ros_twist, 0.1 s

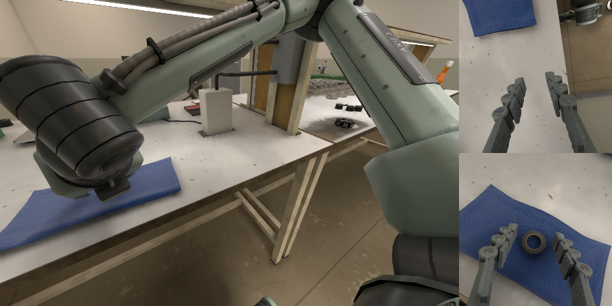R 459 47 37, 71 23 -66, 30 -95 0, 58. L 413 273 104, 10 -1 -99, -99 3 -10, 34. Head -30 31. Camera 146 -45 236, 74 -43 -52, -50 -86 0

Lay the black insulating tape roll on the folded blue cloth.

right_twist: {linear: {x: -0.021, y: -0.043, z: 0.133}, angular: {x: 0.00, y: 0.00, z: 0.00}}
right_gripper: {position: 0.058}
left_twist: {linear: {x: 0.000, y: 0.000, z: 0.000}, angular: {x: 0.00, y: 0.00, z: 0.00}}
left_gripper: {position: 0.034}
head: {pan: 0.00, tilt: 0.00}
